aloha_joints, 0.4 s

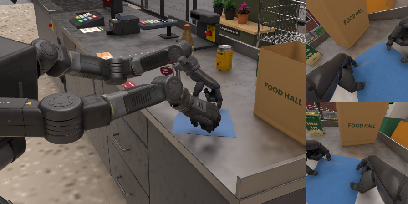R joints 95 -18 -88 43 -113 46 -112, 613 280 28, -8 49 -87, 99 17 0, 27, tips 15 18 125, 15 76 126, 6 44 74, -10 40 66, -22 39 60. L joints 50 56 -18 88 61 -74 24, 588 422 16, 5 -25 -97, -98 -18 0, 35, tips 15 -12 124, 15 -81 125, 7 -43 73, -10 -40 65, -21 -39 59. Torso joints 185. Camera 828 -712 568, -33 85 -42, 93 36 -2
[0.868, 0.982, -0.316, 1.542, 1.064, -1.298, 0.426, 0.37, 0.015, -0.012, 0.124, 0.015, -0.081, 0.125, 0.007, -0.043, 0.073, -0.010, -0.040, 0.065, -0.021, -0.039, 0.059, 1.663, -0.312, -1.540, 0.747, -1.964, 0.795, -1.949, 0.28, 0.015, 0.018, 0.125, 0.015, 0.076, 0.126, 0.006, 0.044, 0.074, -0.010, 0.040, 0.066, -0.022, 0.039, 0.060, 0.185]

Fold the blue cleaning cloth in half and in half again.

[0.875, 0.983, -0.315, 1.543, 1.064, -1.304, 0.428, 0.55, 0.015, 0.000, 0.124, 0.015, -0.093, 0.126, 0.007, -0.044, 0.074, -0.010, -0.041, 0.067, -0.021, -0.039, 0.059, 1.663, -0.312, -1.540, 0.749, -1.964, 0.795, -1.948, 0.29, 0.015, 0.018, 0.125, 0.015, 0.077, 0.125, 0.006, 0.044, 0.075, -0.010, 0.040, 0.066, -0.021, 0.039, 0.060, 0.185]
